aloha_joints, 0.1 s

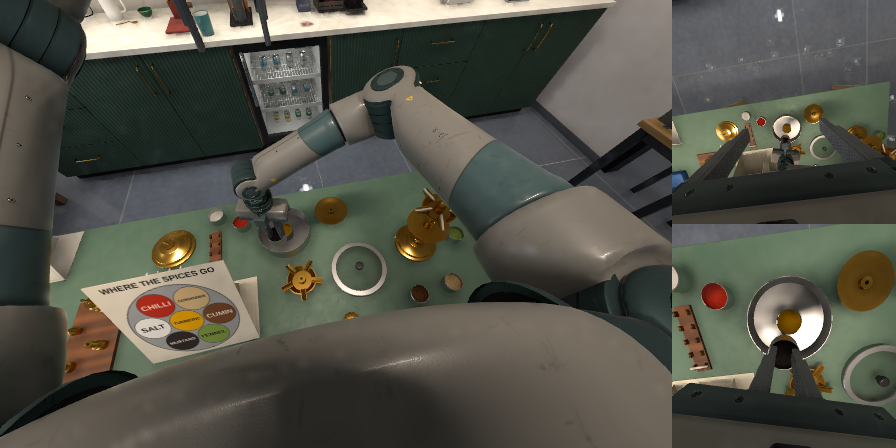R joints 84 -1 -113 94 -99 68 -68, 490 106 112, -1 0 -100, -25 -97 0, 27. L joints 101 8 -67 53 83 -116 45, 733 79 539, 0 0 -100, 0 -100 0, 128. Torso joints 791. Base. Head -12 60. Camera 123 -13 759, 49 -11 -87, -21 -98 0
[1.757, 0.142, -1.169, 0.918, 1.453, -2.021, 0.787, 1.00, 1.458, -0.010, -1.971, 1.638, -1.720, 1.185, -1.189, 0.21, 0.791, 0.000, 0.000, 0.000, -0.211, 1.045]

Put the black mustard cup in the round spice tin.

[1.747, 0.147, -1.170, 0.932, 1.452, -2.016, 0.794, 1.00, 1.428, -0.043, -1.989, 1.596, -1.739, 1.165, -1.187, 0.26, 0.797, 0.000, 0.000, 0.000, -0.211, 1.044]
